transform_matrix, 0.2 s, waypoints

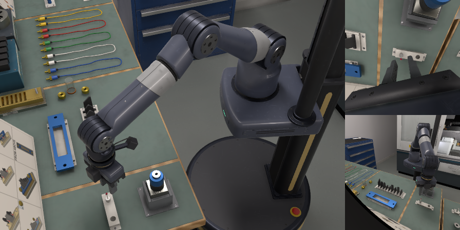R 549 382 95, 0 0 -100, -67 74 0, 28. Base. Camera 413 985 1054, -4 -66 -75, -100 7 0
matrix: -0.741 -0.672 -0.004 0.549 -0.672 0.741 -0.001 0.382 0.004 0.002 -1.000 0.095; gripper: 0.028
base: 0.000 0.000 0.000

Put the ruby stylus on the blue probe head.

matrix: -0.474 -0.881 0.004 0.558 -0.881 0.474 -0.002 0.383 0.000 -0.004 -1.000 0.084
